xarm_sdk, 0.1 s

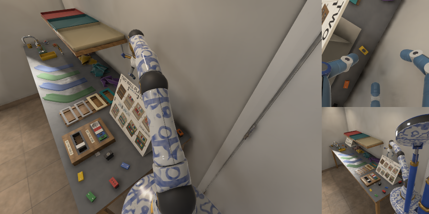R 684 -280 267, 29 -14 -95, 2 -99 15, 76, tips 0 -42 147, 48 28 147, -36 21 147. Base. Head -39 45. Camera 3 100 743, 55 -44 -70, -63 -78 0
arm.set_servo_cartesian([684.4, -280.2, 267.1, 170.9, -16.2, 3.5])
arm.set_gripper_position(458)
arm.move_thumb(0.0, -41.6, 146.7)
arm.move_index(48.5, 28.0, 146.6)
arm.move_middle(-35.6, 20.7, 146.6)
base.move(0.0, 0.0, 0.0)
head.move(-38.8, 44.8)

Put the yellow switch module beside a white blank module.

arm.set_servo_cartesian([698.5, -287.7, 217.9, 172.7, -17.0, 1.4])
arm.set_gripper_position(456)
arm.move_thumb(0.0, -41.4, 146.7)
arm.move_index(48.4, 27.7, 146.4)
arm.move_middle(-35.6, 21.1, 146.4)
base.move(0.0, 0.1, 0.0)
